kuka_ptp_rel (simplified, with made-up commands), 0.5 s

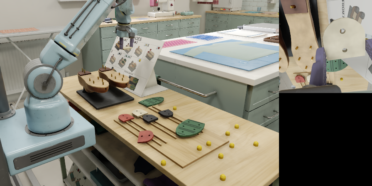R joints 11 43 60 92 -53 72 -61, 539 255 996, -1 15 -99, 100 9 0, 55. Torso joints 480. Base. Camera -160 -842 1258, 55 75 -37, 80 -59 -1

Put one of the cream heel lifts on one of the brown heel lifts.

PTP_REL {A1 -6.44, A2 -2.31, A3 -0.73, A4 14.31, A5 2.06, A6 -18.13, A7 27.25}
GRIP(45.5)
